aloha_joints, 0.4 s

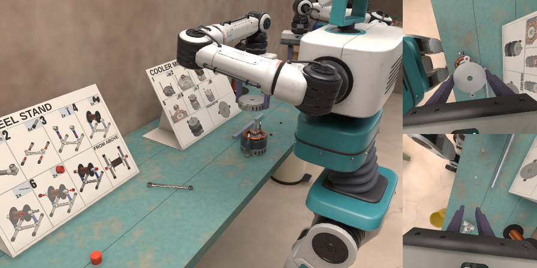R joints 123 85 -106 123 -79 102 -63, 330 -380 178, -1 0 -100, 98 21 -1, 34. L joints 99 10 -84 106 102 -95 9, 332 -22 170, -1 1 -100, 100 2 -1, 91. Torso joints 376. Base. Camera -172 991 618, 51 -73 -45, -82 -58 0
[1.731, 0.170, -1.470, 1.857, 1.772, -1.659, 0.154, 0.71, 2.140, 1.484, -1.855, 2.152, -1.371, 1.785, -1.097, 0.27, 0.376, 0.000, 0.000, 0.000]

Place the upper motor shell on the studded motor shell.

[1.705, 0.020, -1.521, 1.699, 1.717, -1.610, 0.232, 0.65, 2.140, 1.484, -1.855, 2.152, -1.370, 1.785, -1.098, 0.27, 0.376, 0.000, 0.000, 0.000]
